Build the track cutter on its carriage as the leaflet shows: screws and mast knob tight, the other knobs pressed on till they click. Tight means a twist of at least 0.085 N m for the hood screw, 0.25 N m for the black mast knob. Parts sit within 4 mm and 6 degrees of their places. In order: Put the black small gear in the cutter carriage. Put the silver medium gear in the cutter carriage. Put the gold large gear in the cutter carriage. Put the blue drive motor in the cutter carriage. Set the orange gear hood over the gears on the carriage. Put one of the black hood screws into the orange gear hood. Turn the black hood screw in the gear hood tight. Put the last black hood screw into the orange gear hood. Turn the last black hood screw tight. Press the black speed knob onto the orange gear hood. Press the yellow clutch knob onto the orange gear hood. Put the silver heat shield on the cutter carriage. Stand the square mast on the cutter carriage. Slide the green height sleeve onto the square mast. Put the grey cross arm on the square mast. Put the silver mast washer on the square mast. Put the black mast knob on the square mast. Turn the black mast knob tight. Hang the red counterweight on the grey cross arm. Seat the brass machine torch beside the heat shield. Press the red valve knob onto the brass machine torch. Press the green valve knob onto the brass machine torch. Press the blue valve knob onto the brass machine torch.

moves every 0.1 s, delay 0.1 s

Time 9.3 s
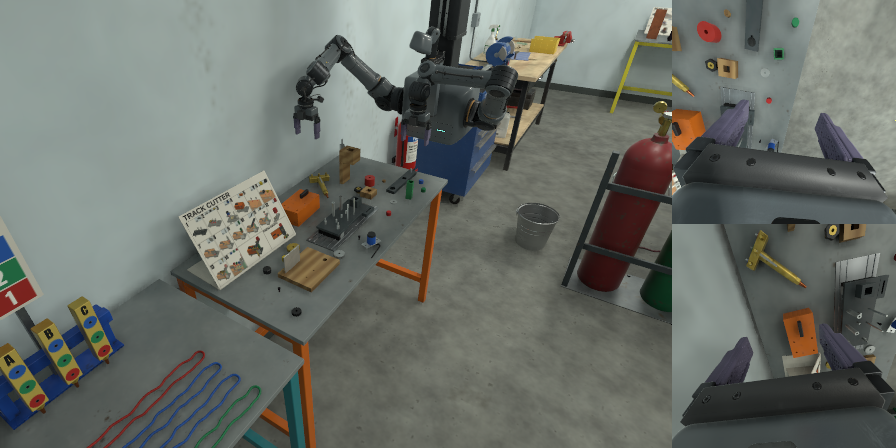C535 R466690699501600500584499446094e501614766 L582690677499600500584500446094e649617644

hold
R504499500500497500500
R509499501500493500500
R520498503500485500500
R532497504500476500500
R543496505500468500500
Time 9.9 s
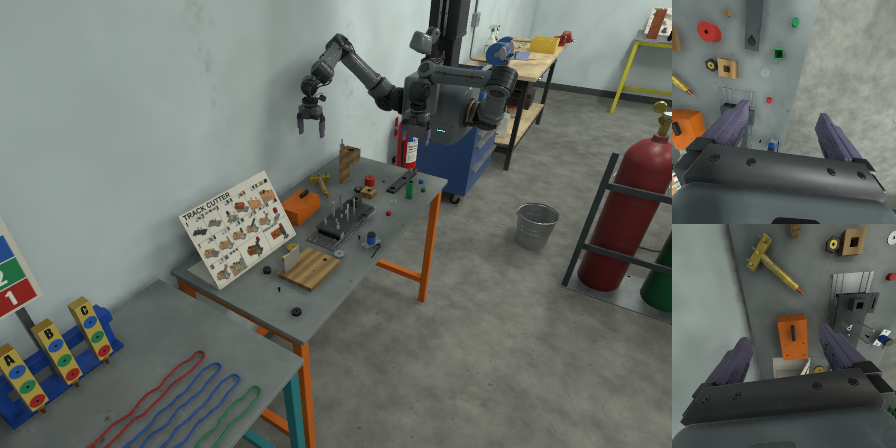C535 R472689700501600500592499461094e501613769 L582690677499600500584500446094e649617644

R551496506500463500500
R555495507500460500500
R555495508500459499500
R554495508501459499500
R555495508501459499500e503498509
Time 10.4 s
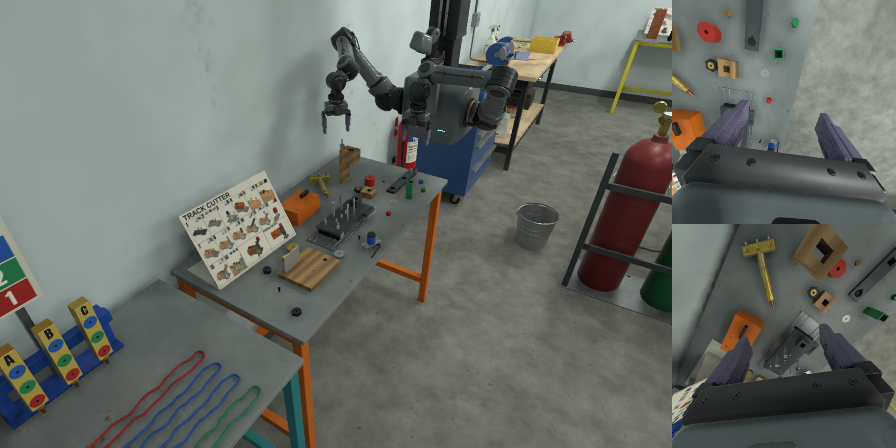C535 R503686703500600500592500540094e509607780 L582690677500600500584500446094e649617644

R552496507500461499500e499501507
R546497506500466499500e503498504
R535498504500474499500
R523498503500483499500e501500500
R512498502500492499500e497503498
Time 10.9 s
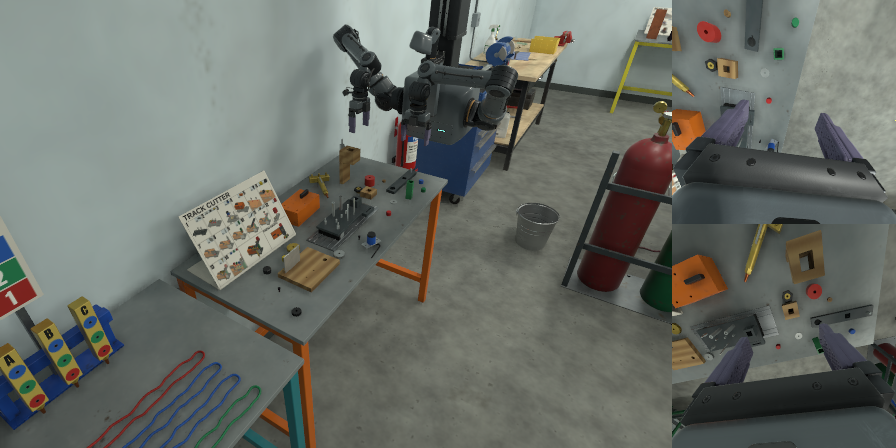C535 R525685706500600500558500581094e510606782 L582690677500600500584500446094e649617644

hold
hold
R500500499500500500500
B501500497
R500500500 B502501491
B505503482
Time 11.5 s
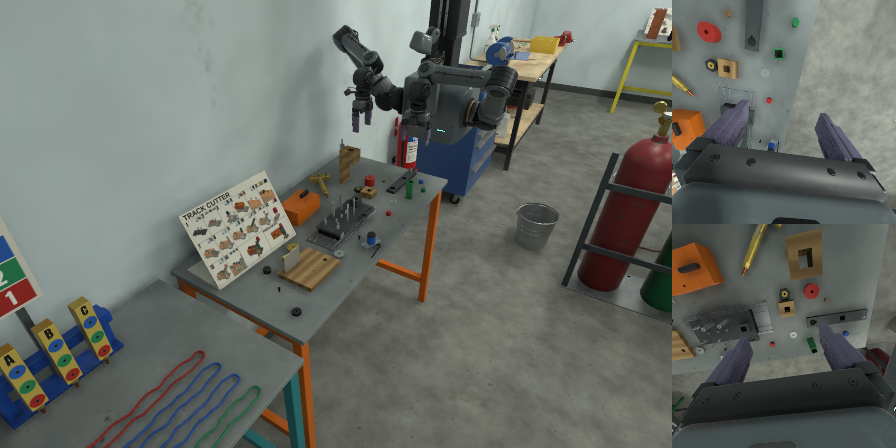C535 R526685706500600500555500584094e509606782 L582690677500600500584500445094e648617644

B507504472
B510505463
B512507455
B514508447
B516508440
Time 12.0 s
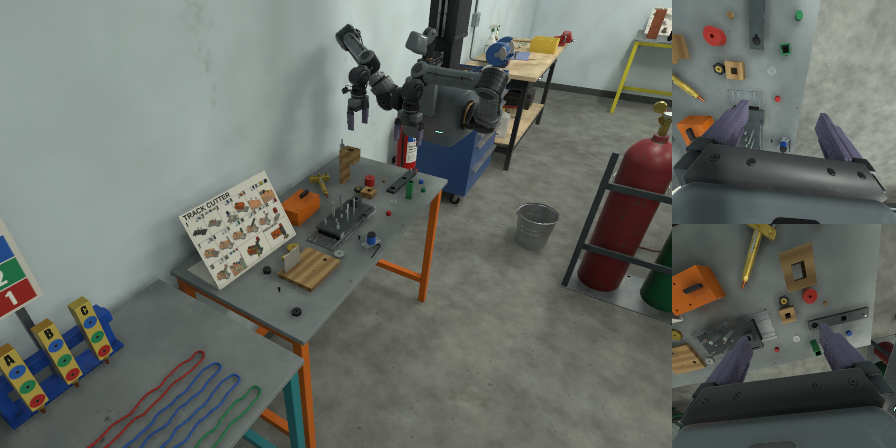C535 R522685713500600500564500577094e513606790 L573690677499600500577500436094e635617637

B518509435
B519509430
B520510426
B520510423
B521510420
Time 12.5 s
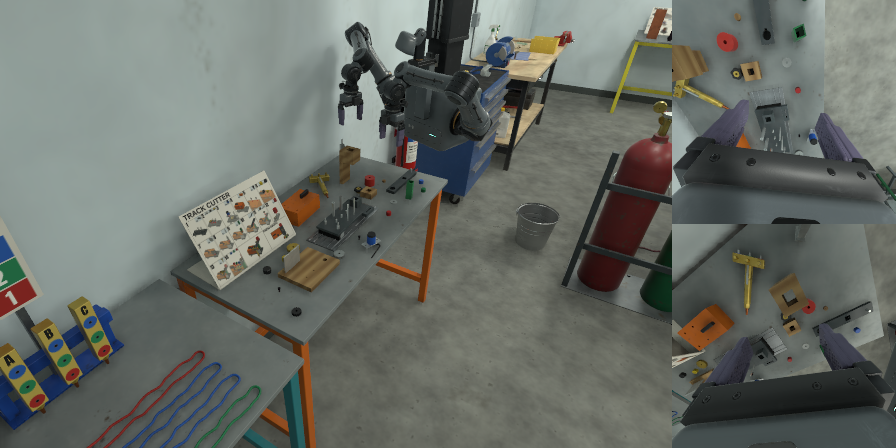C535 R514685727500600500581500558094e525606804 L555690680500600500558500419094e605617625

B522511419
B522511420
B521510422
B520510425
B519509428
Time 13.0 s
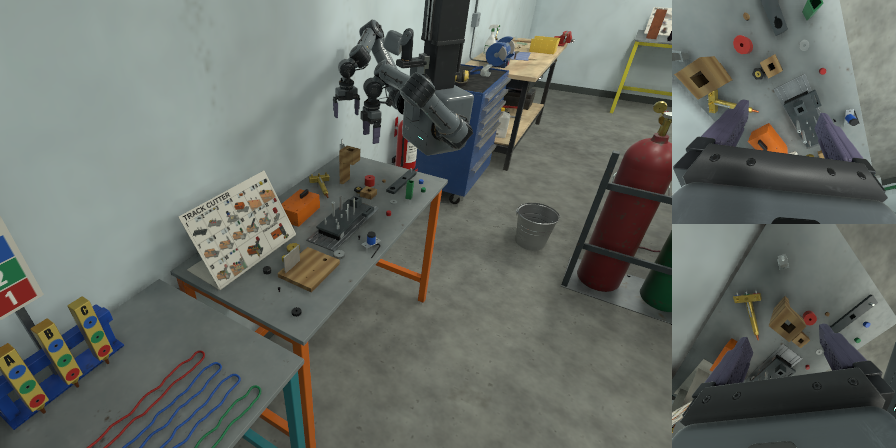C535 R510685747500600500595500531094e544606817 L534690689500600500531500405094e565617622

B518509432
B516509438
B515508445
B513506452
B511505459
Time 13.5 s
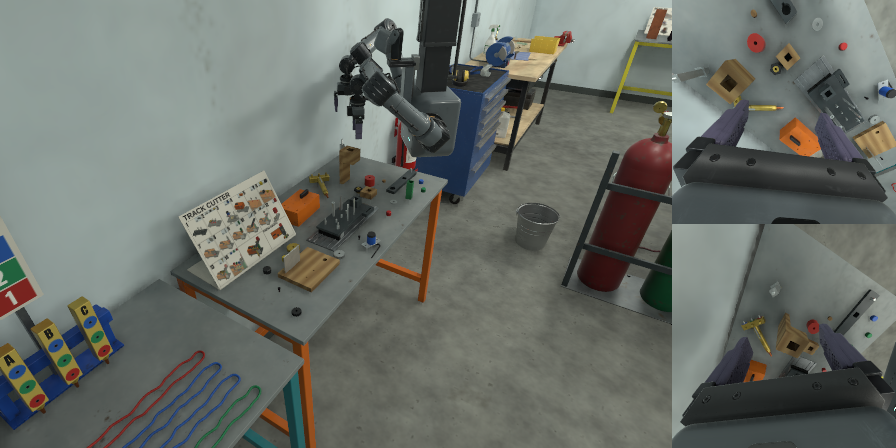C535 R511685765500600500600500504094e564606823 L519690703500600500504500400094e530617630

B508505468
B506504477
B504502486
hold
hold
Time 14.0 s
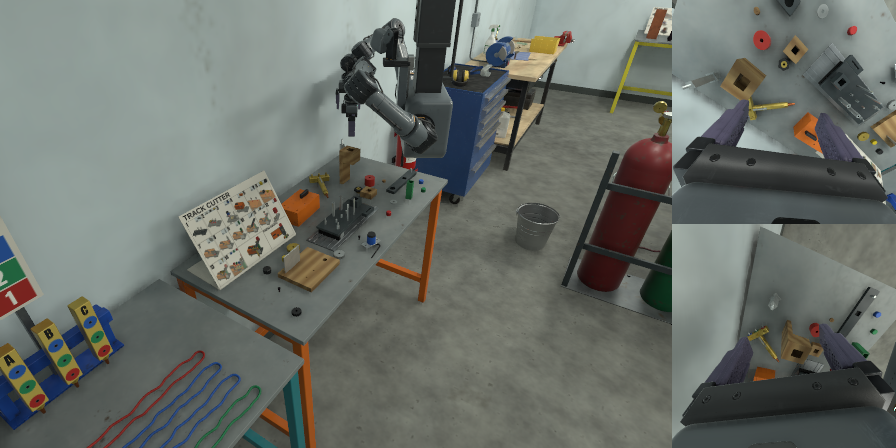C535 R513685771500600500600500495094e570606824 L515690708500600500495500400094e520617634

hold
hold
hold
R500501500 L500501500
R500506500e500506500 L500506500e500506500
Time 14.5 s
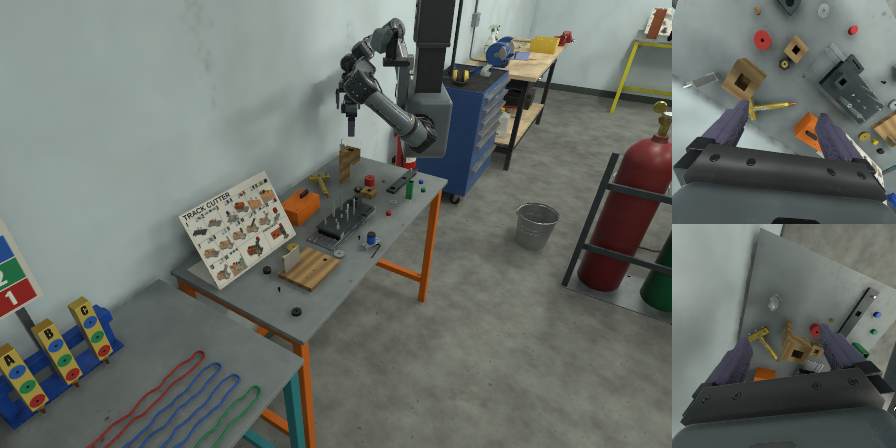C535 R513685771500600500600500495094e570606824 L515690708500600500495500400094e520617634

R500514500e500515500 L500514500e500514500
R500521500e500520500 L500521500e500520500
R500522500e500521500 L500522500e499521500
R500520500e500520500 L500520500e500520500
R500514500e501516500 L500514500e501516500
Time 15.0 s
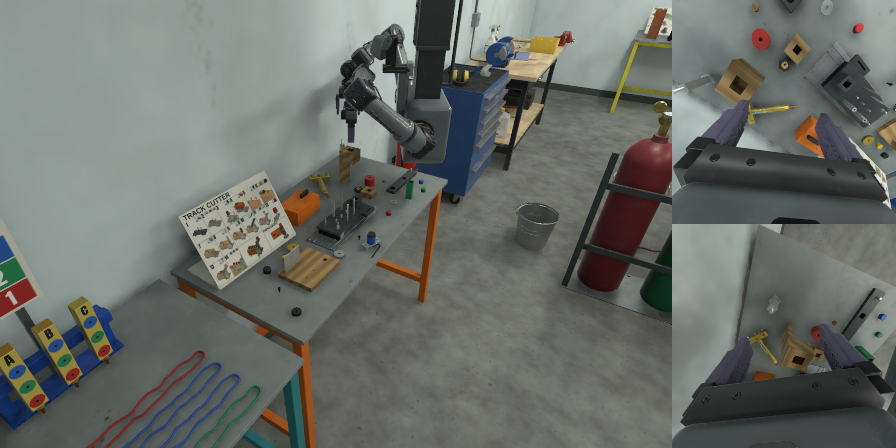C535 R513693771501600500600499495094e569614824 L515698708500600500495500400094e520625634

hold
R500500500
hold
hold
hold
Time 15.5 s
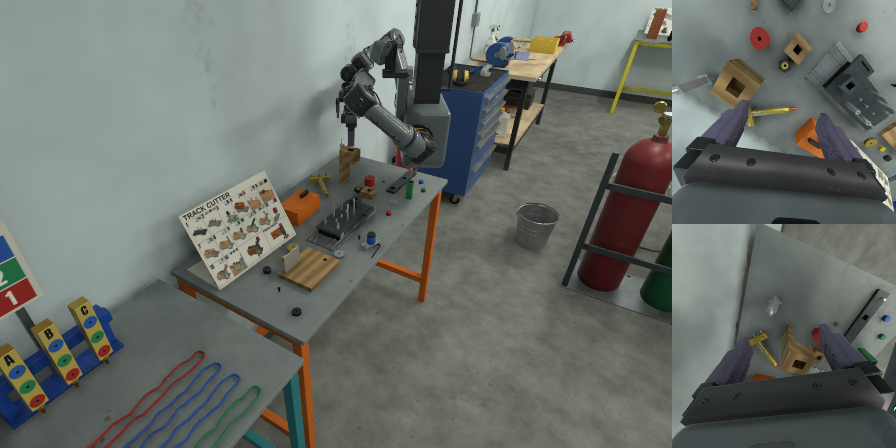C535 R513696771500600500600500495094e570618824 L515702708500600500495500400094e520629634

L499502495501497500500
L497504488502493501500e506500482
L494506477504487502500e514499467
L491509466506481503500e521501453
L488512457508477503500e528505444
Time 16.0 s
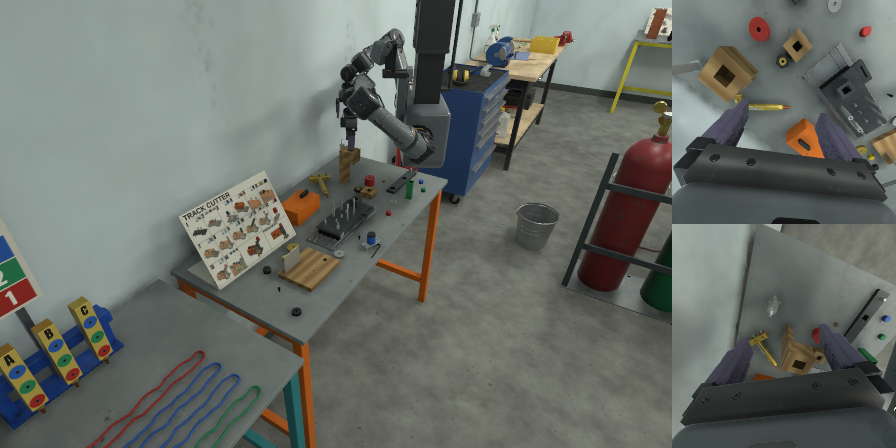C535 R513696771500600500600500495094e570618824 L512705699496600506514506401094e526629621

L486512452509474504500e528515439
L486513450509472504500e525527440
L486514449509471504500e527534443
L485514449509472504500e530538448
L485513449509472504500e533541453
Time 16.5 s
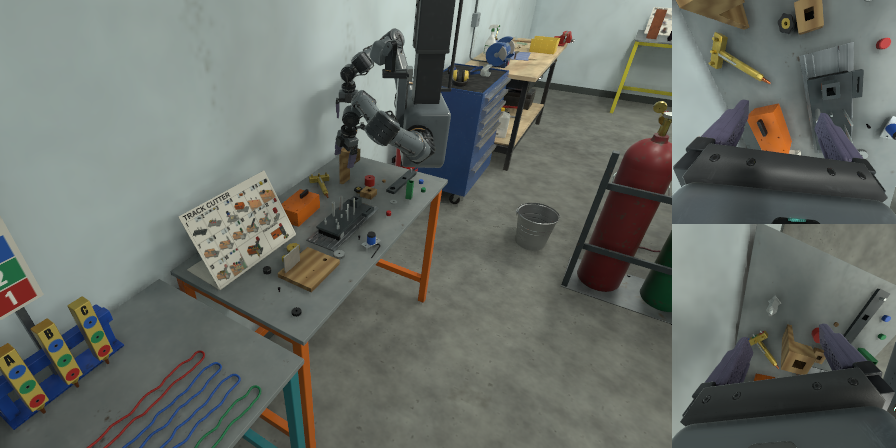C535 R513696771500600500600500495094e570618824 L505712672482597519560525424094e541644589

L485513449509472504500e535543459
L485512449509472504460e537545465
L484512448509472504460e538546471
L485512447509472504460
L485512447508471504500
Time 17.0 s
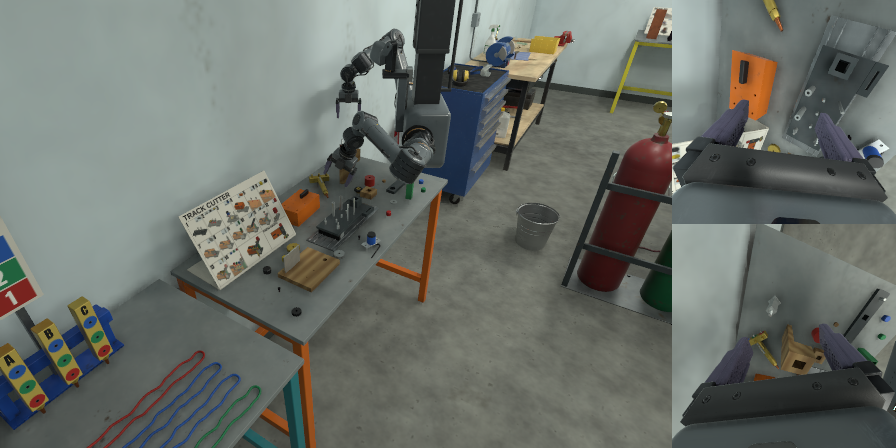C535 R513696771500600500600500495094e570618824 L496719643465591522587541471094e562670570

L484513447508471504500
L483513446508471504460
L484512446509472504473
L484512446509472504500
L484513445508471504500e527519500
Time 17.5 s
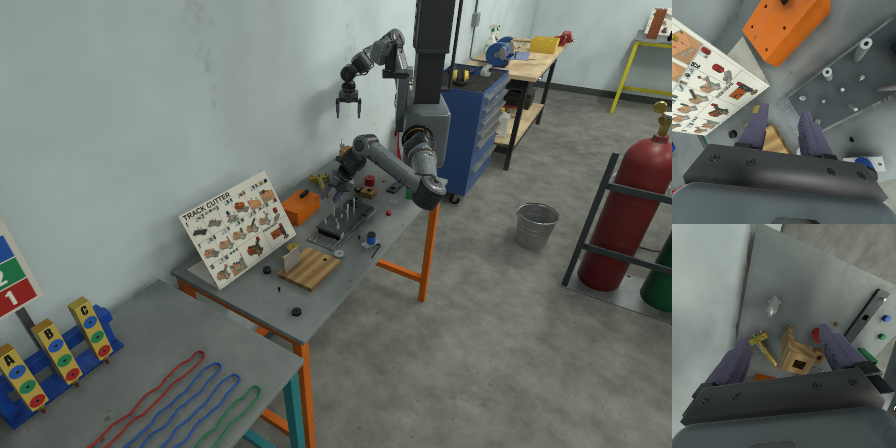C535 R513696771500600500600500495094e570618824 L488726617450585515586546522043e576687566

L485513445508471504500e524510501
L485512445508471505500e520507502
L485511444508472505500
L484511444509472505500
L485512444509471504500
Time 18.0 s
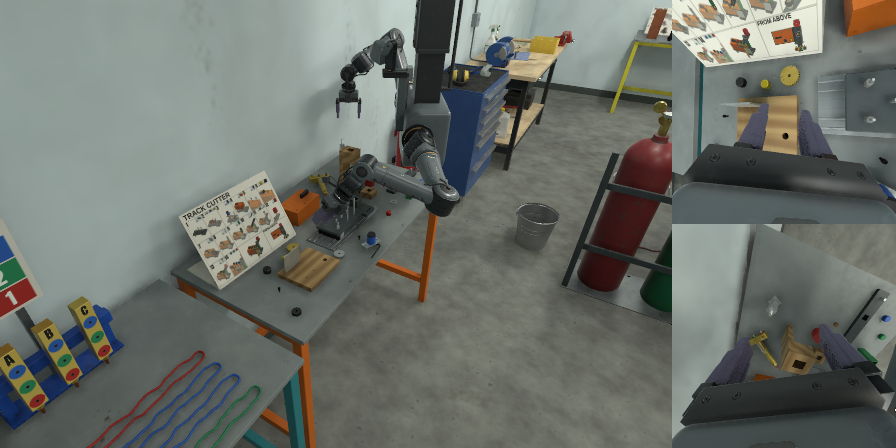C535 R513696771500600500600500495094e569618824 L480733587440580499557543570043e589694567

L486511444509471504500e499502500
L486511444508472505500e495501500
L486512444508472505500e493497499
L486513444509471504500e487492498
L486512444509471504500e482491498
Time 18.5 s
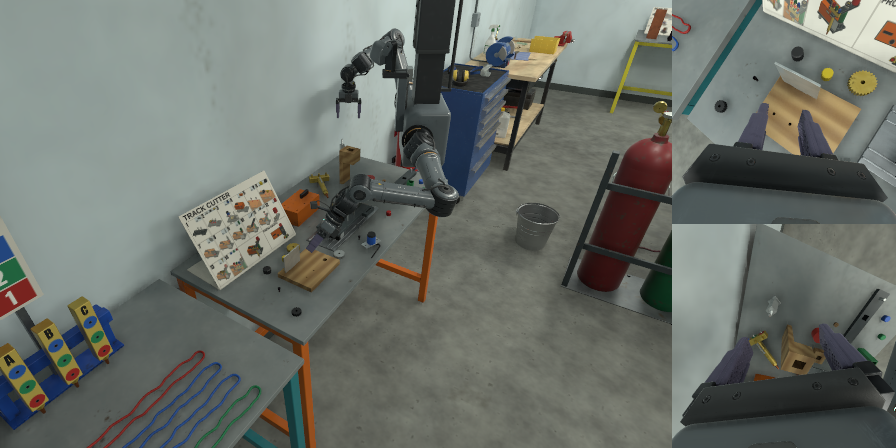C535 R513696771501600500600499495094e570618824 L473741557440578480508530595043e589694567

L486512445508472504500e479489498
L486512446508472505500
L487513446509471504500
L487512447509472504500
L487511450508474504500
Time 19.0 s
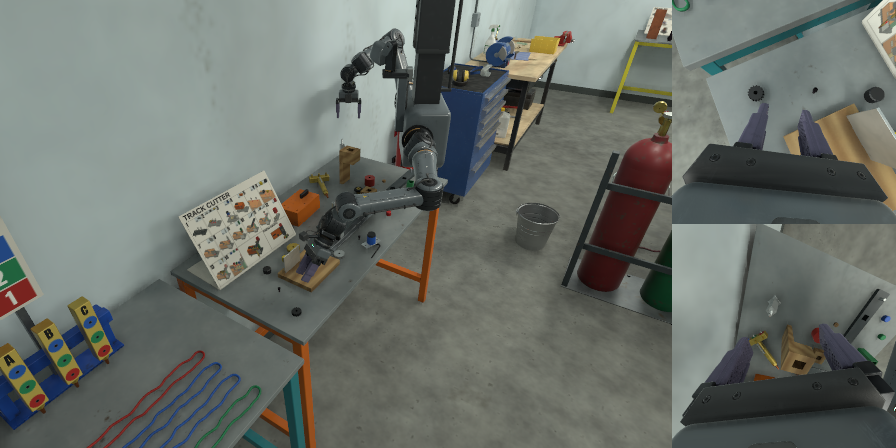C535 R513696771500600500600500495094e570618824 L466749524452580463450510586043e572686567

L488511456506476504500
L490510467505482503500
L493509479503488502500
L495508490501494501500
L497507498
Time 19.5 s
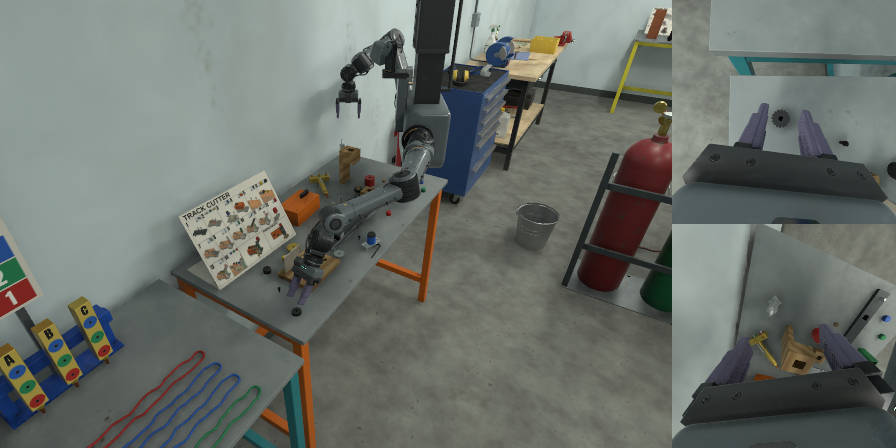C535 R513696771500600500600500495094e570618824 L462755508460581457427501568043e555682571

L499505500500500500500
L499502500
hold
hold
hold
L500503500
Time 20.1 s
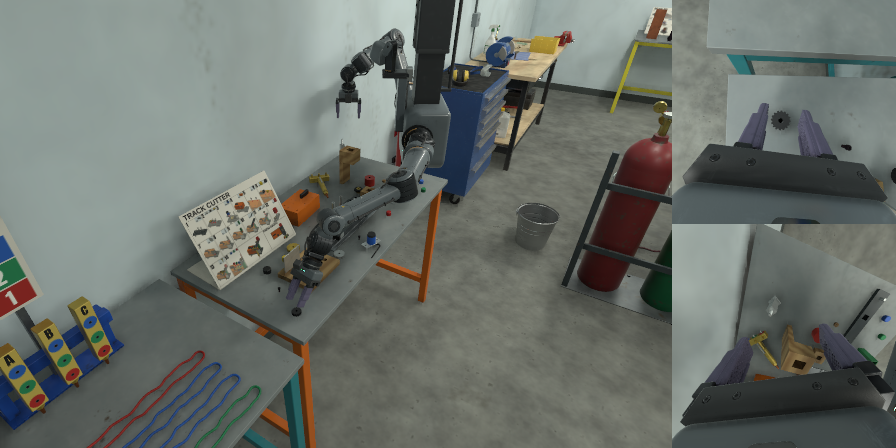C535 R513696771500600500600500495094e570618824 L462757508461581457427501568043e554683571

L500506500
L500512500
L500516500
L501517500
L501515500
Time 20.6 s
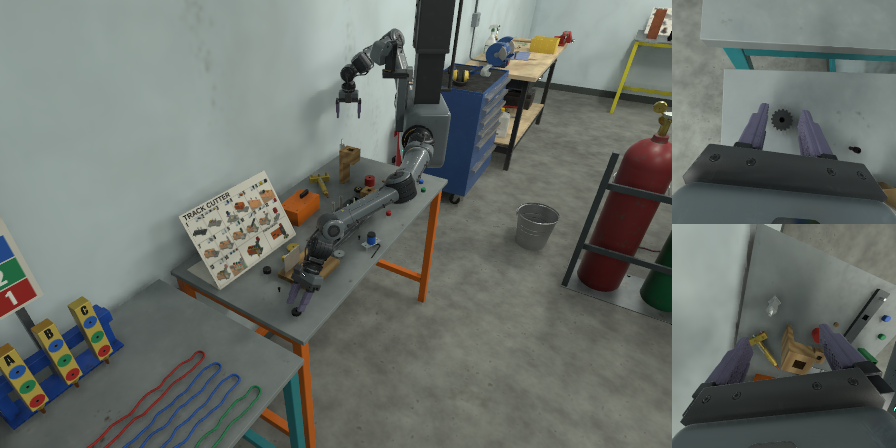C535 R513696771500600500600500495094e570618824 L462763507461581457427501568043e553684571

L501511500
L500506501
L500503501
L500501500
hold
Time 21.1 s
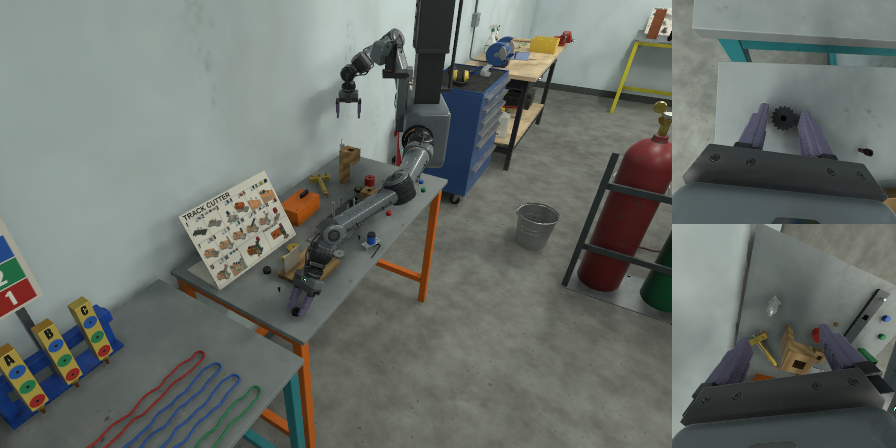C535 R513696771500600500600500495094e570618824 L462767508461581457427501568043e552685572

L500500500500500500460
L500500500500500500460
L500500500500500500460
L500500500500500500462
hold
hold
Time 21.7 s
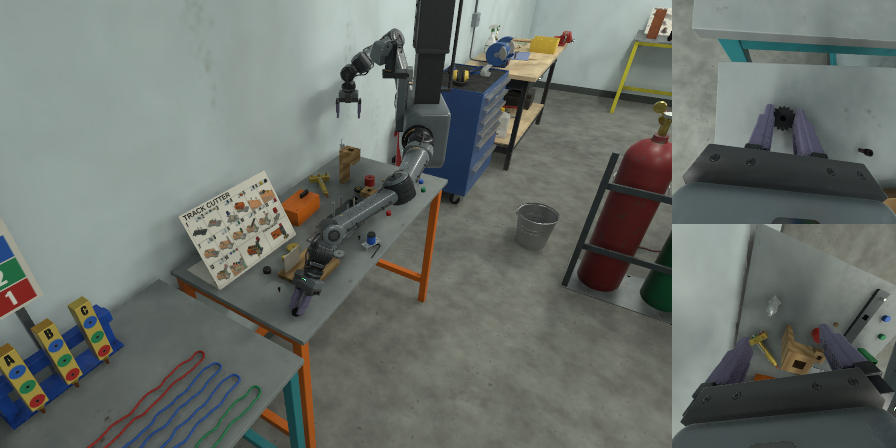C535 R513696771500600500600500495094e570618824 L462767508460581457427501568028e552685572

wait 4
R500499500 L500499500
R500496500e500496500 L500496500e500496500
R500492500e500491500 L500492500e500492500
R500488500e499487500 L500488500e500488500
R500484500e499484500 L500484500e500484500
R500480500e500481500 L500480500e500480500
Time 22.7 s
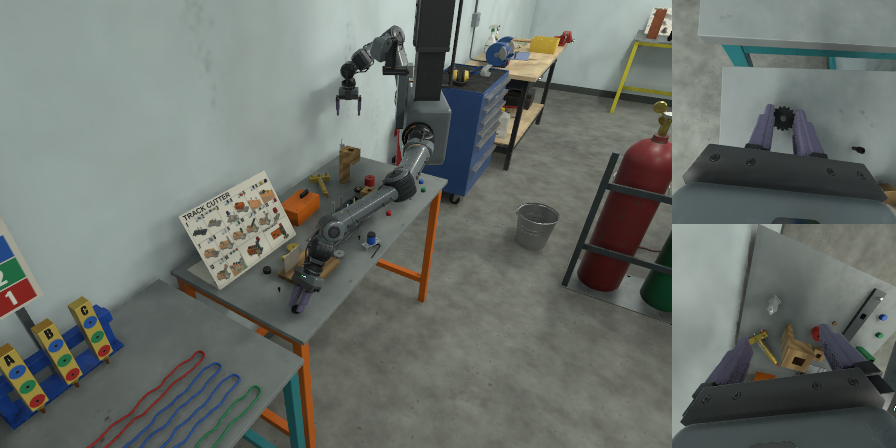C535 R513691771501600500600500495094e570613824 L462761508460581457427501568028e552680572

R500477500e501479499 L500477500e501479500
R500475500e502478498 L500475500e502479499
R500477500e501479499 L500477500e501479500
R500480500e500480500 L500479500e500479500
R500481500e500480500 L500480500e500480500
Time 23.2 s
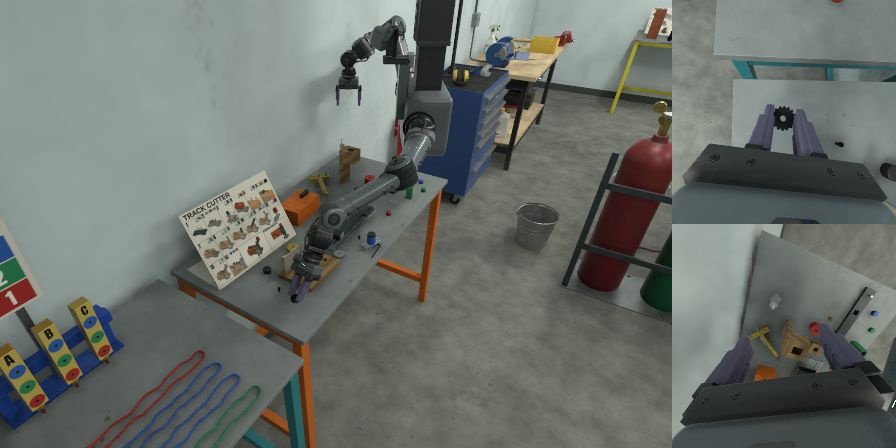C535 R513679771500600500600500495094e570603823 L462750508461581457427501568028e553671571

R500480500e500480500 L500480500e500480500
R500481500e500480500 L500481500e499480500
R500480500e500480500 L499480500e500480500
R500480500e500480500 L499480500e500481500
R500479500e500480500 L500479500e500480500
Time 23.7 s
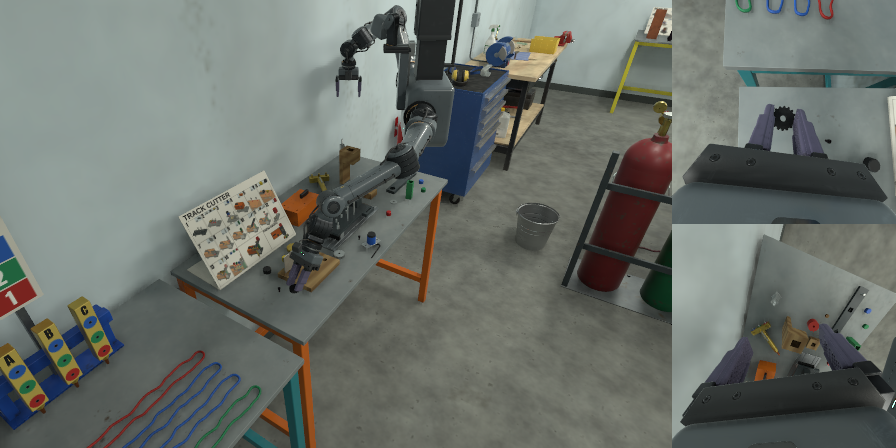C535 R513667771500600500600500495094e570590823 L462738508460581457427500568028e553658571

R500480500e500480500 L501480500e500480500
R500481500e500480500 L500481500e500480500
R500482500e499480500 L500482500e499480500
R500480500e500480500 L500480500e500479500
R500480500e500480500 L500479500e500480500
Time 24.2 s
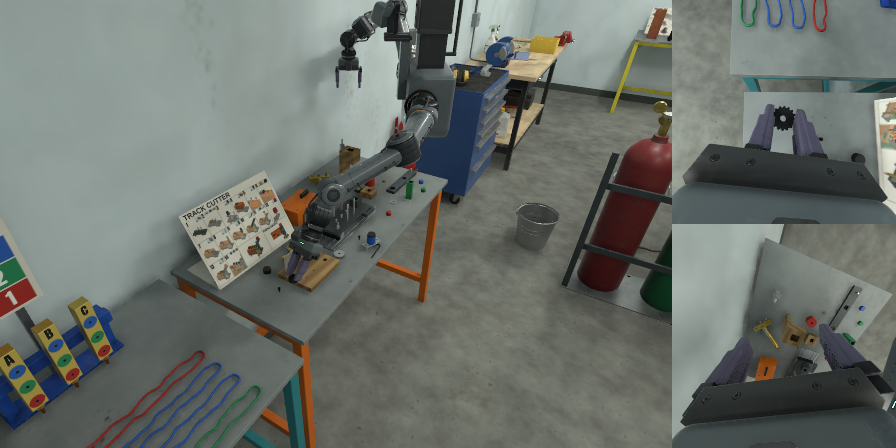C535 R513656771501600500600499495094e570579823 L462727508460581457427501568028e553646571

R500479500e500480500 L500479500e500480500
R500480500e499480500 L500480500e500480500
R500480500e500480500 L500480500e500480500
R500481500e500480500 L500481500e500481500
R500480500e500480500 L500479500e500480500
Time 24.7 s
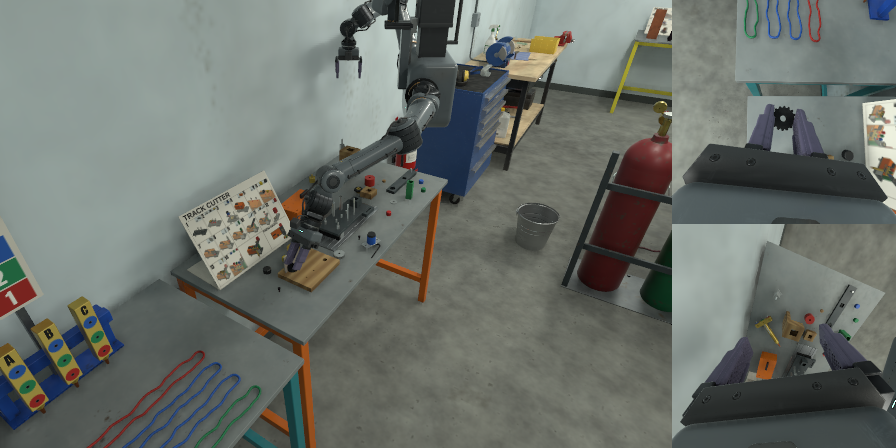C535 R513646771500600500600500495094e570570823 L462717508461581457427501568028e553637571

R500480500e500480500 L500479500e500480500
R500480500e500480500 L500481500e500480500
R500480500e500480500 L500481500e499480500
R500481500e500480500 L500480500e499480500
R500481500e499480500 L500480500e500480500
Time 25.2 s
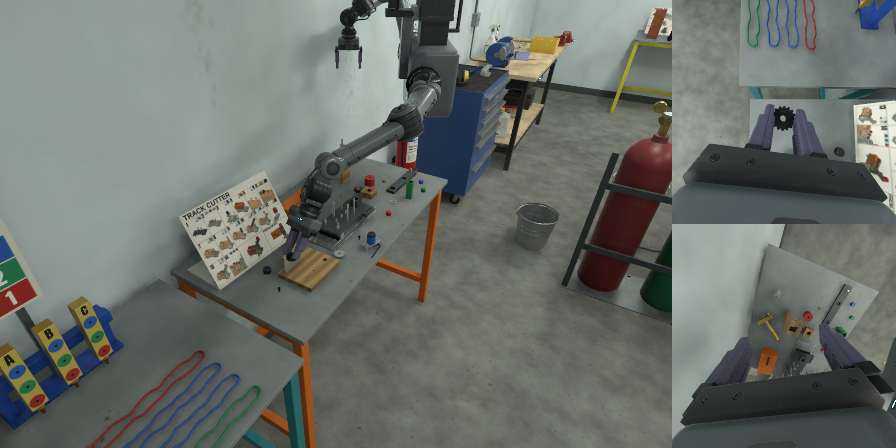C535 R513635771500600500600500495094e570559823 L462705508461581457427501568028e553626571

R500480500e500480500 L500480500e500480500
R500481500e500481500 L500481500e499481500
R500484500e499482501 L500484500e499482500
R500488500e497484502 L500488500e498483501
R500492500e498489501 L500492500e498489501
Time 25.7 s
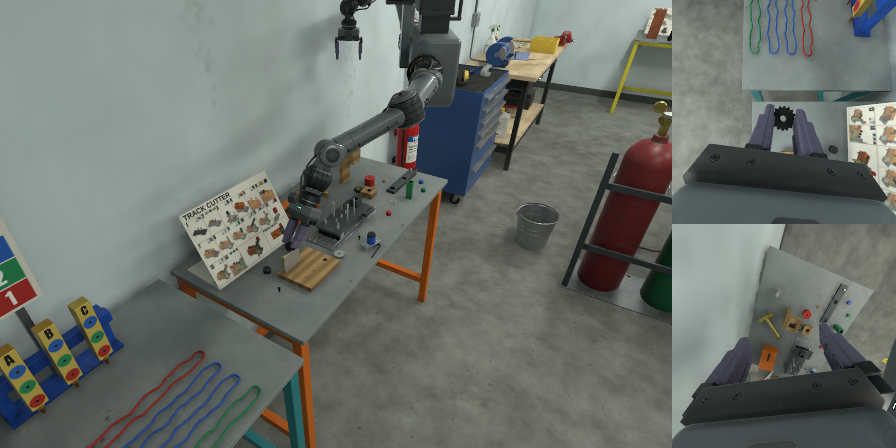C535 R513625771501600500600499495094e570547824 L462695508460581457427500568028e553614572

R500496500
hold
L500499500
hold
hold
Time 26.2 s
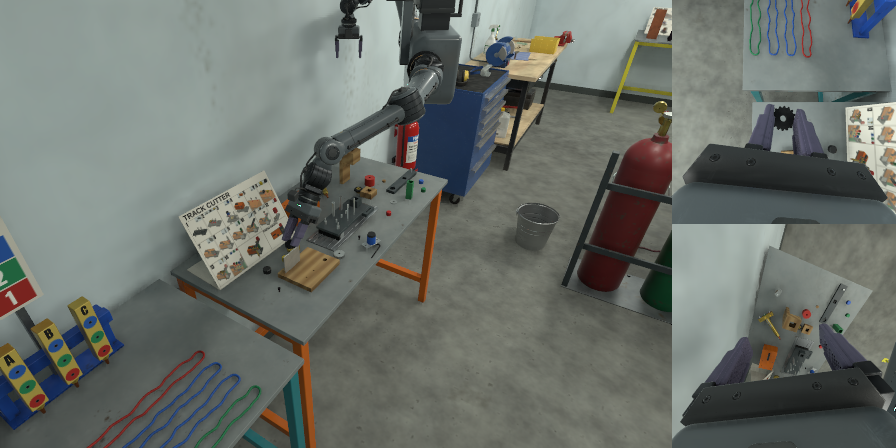C535 R513624771501600500600499495094e570546824 L462694508460581457427501568028e552613572

L501501505500502500500
L503503513500504500500
L507507524500508500500
L510511535500513500500
L512514545500516500500
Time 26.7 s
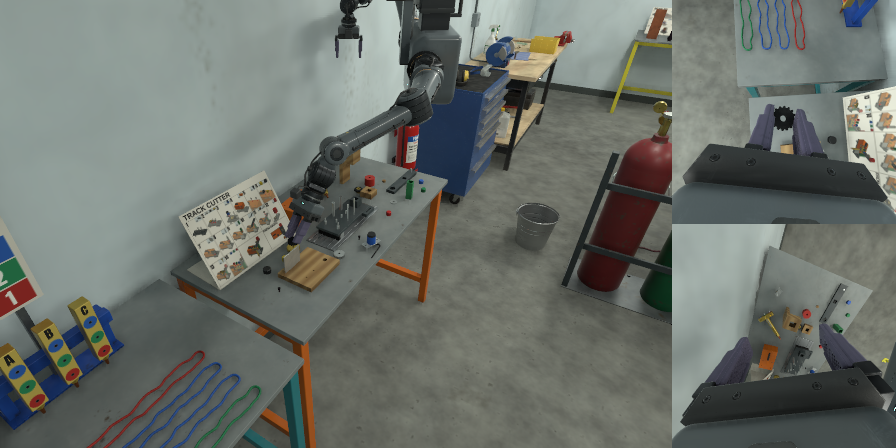C535 R513624771500600500600500495094e570546824 L464697515457581461433501575028e558613570

L513515552501518500500
L514515554501519501500
L516515555501519501500
L516515555500519500500
L515515554500520500500
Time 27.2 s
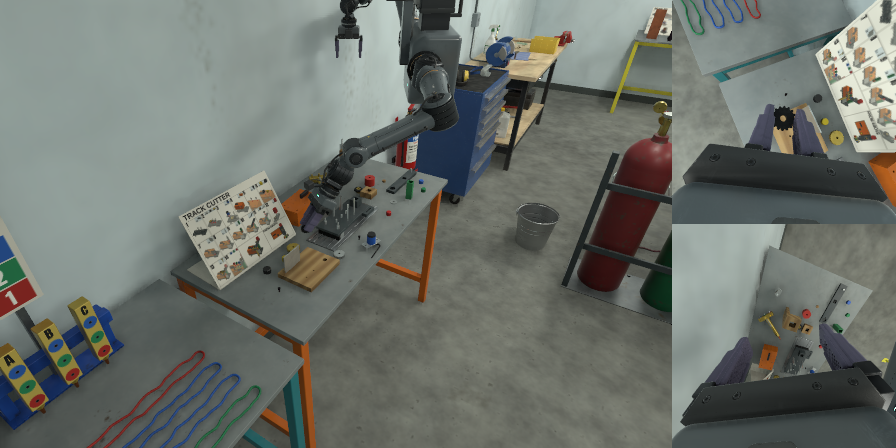C535 R513624771501600500600499495094e570546824 L473705544446581478462500593028e577616566

L515516553501520500500e518504501
L516516554501519499500e515505501
L514514554500519500500
L514514554500519500500
L517516554501519500500
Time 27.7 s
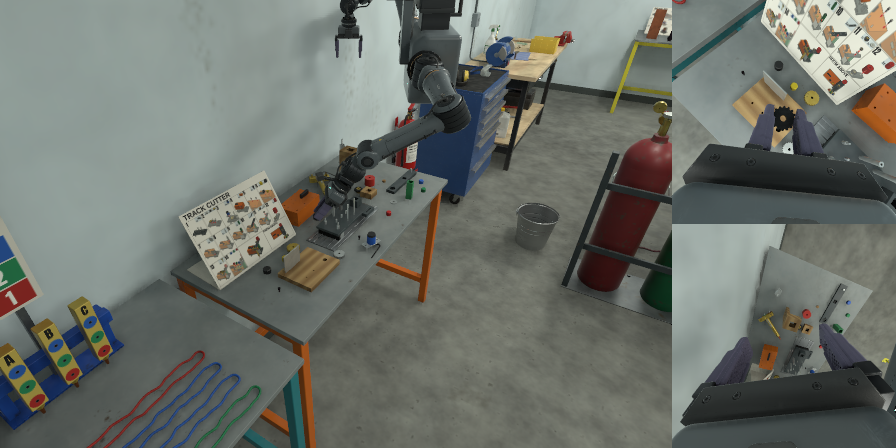C535 R513624771500600500600500495094e570545824 L482714577441581500502501600028e587617566

L517516554501519500500
L516515554500519500500e490495498
L516515554500519500500
L517516554501519500500
L516515554501519500500
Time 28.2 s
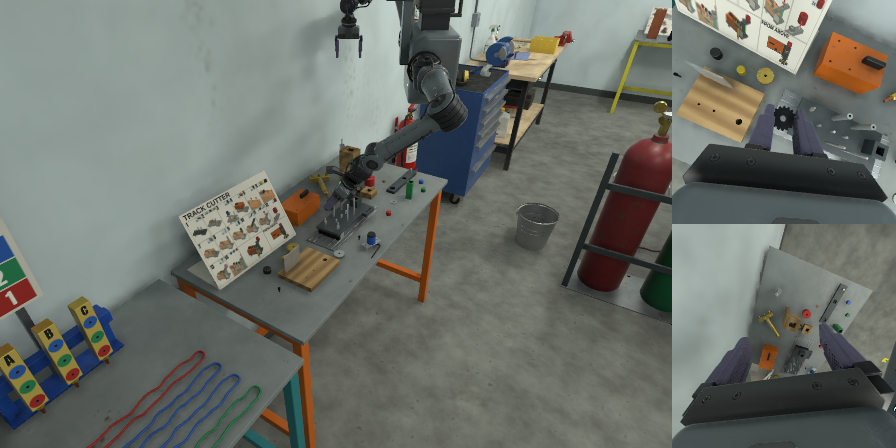C535 R513624771501600500600499495094e570546824 L491721604445581519534501594028e583616566

L517515554500519500500
L517515553500518500500
L516517547500516500500
L513520538500514500500
L509525526500509500500
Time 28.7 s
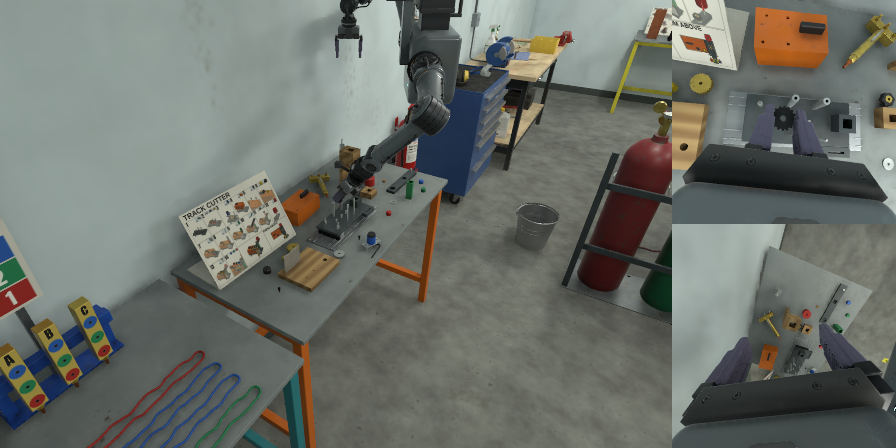C535 R513624771501600500600500495094e570546824 L500730632454581536563501578028e570619567

L505529515500505500500e476516507
L502531506e483519507
L501529501500501500500
L501521500
L500512500
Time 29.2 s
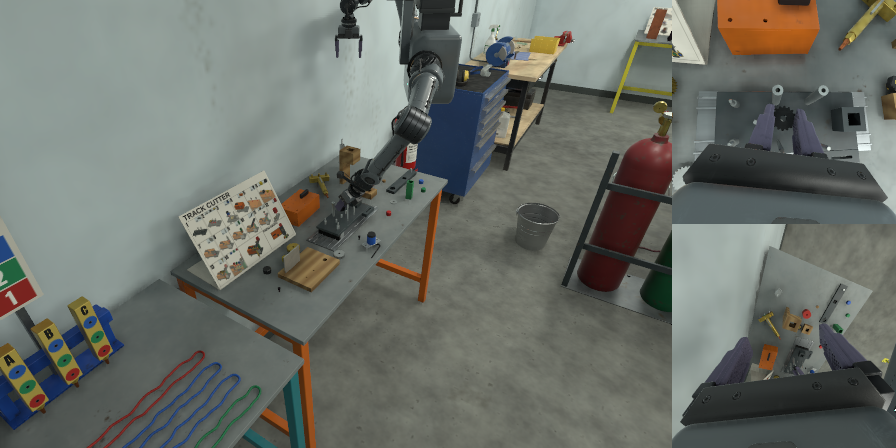C535 R513624771500600500600500495094e570545824 L502746638457581540569501573028e558628571

L500505499
hold
hold
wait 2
L500502500
L500504499
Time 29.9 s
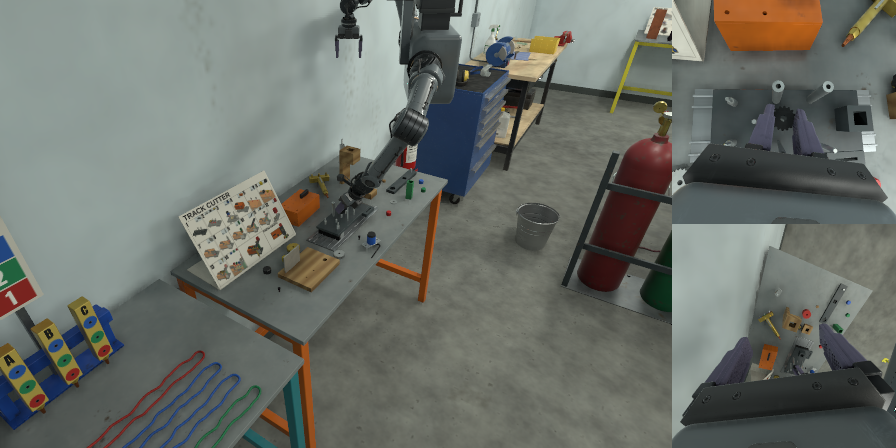C535 R513624771500600500600500495094e570545824 L502748638457581540568501573028e557630572

L500505499
L501505499500499500500
L501505499
L500506500
L500506500
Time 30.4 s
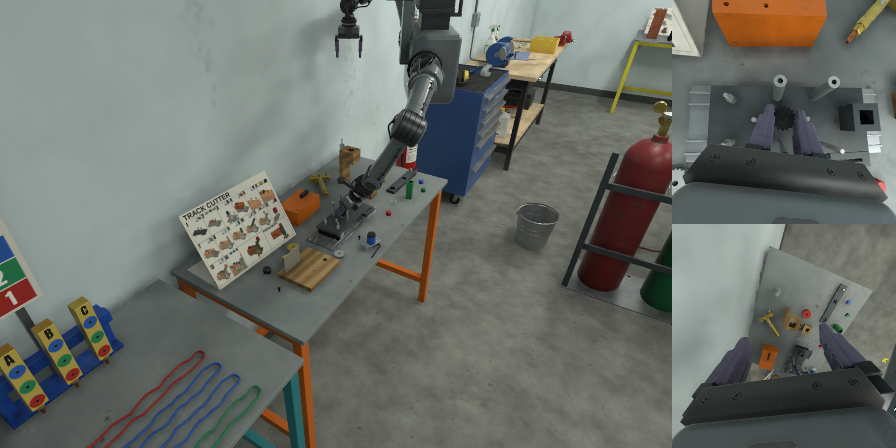C535 R513624771500600500600500495094e570545824 L502751637456581539568501573028e556631573

L500506500
L500505500
L500505500
L500505500
L500505500
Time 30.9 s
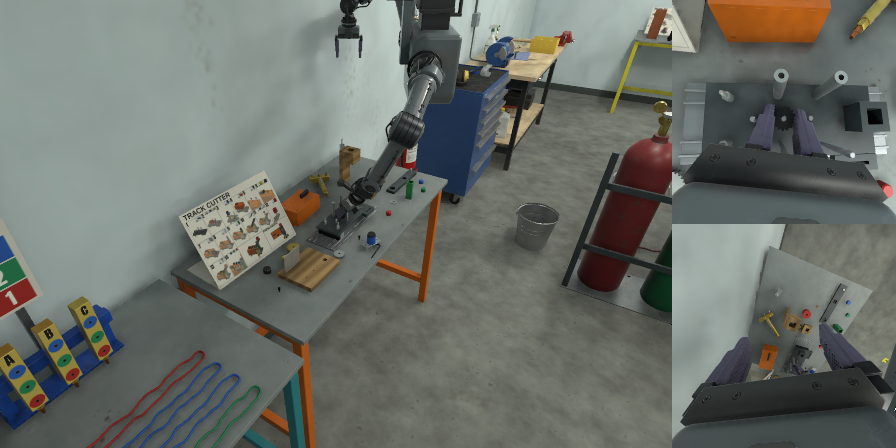C535 R513624771500600500600500495094e570545824 L502754637456581539568501573028e554634574

hold
hold
L500501500500500499515
L500501500500500499508
L500501500500500500500
hold
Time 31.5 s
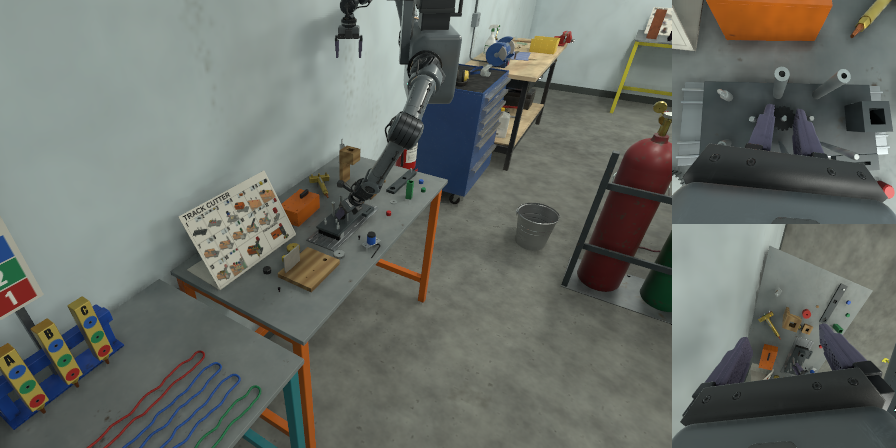C535 R513624771500600500600500495094e570545824 L502755637457581540568500573032e554634574

hold
hold
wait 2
L500495500
L500489500
L500479500
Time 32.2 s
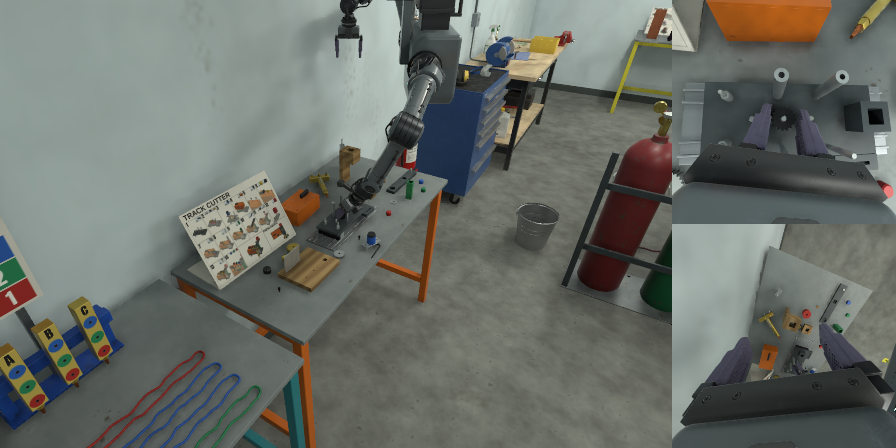C535 R513624771500600500600500495094e570545824 L502754637457581540568500573036e554634574

L499470500
L500462499
L500459499
L500464495499502499500
L499473489496504497500
